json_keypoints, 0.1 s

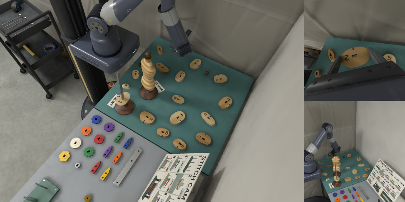R 367 275 81, -32 63 -71, 89 46 0, 85. Base. Camera 727 -592 986, -28 44 -85, 84 55 1
{"arm": {"points": [405.9, 199.9, 166.0, 320.2, 251.0, 81.0, 413.8, 299.5, 81.2]}, "base": [0.0, 0.0, 0.000]}

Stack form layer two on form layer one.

{"arm": {"points": [407.7, 196.1, 179.2, 323.5, 247.2, 94.4, 411.0, 294.6, 94.5]}, "base": [0.1, 0.1, 0.000]}
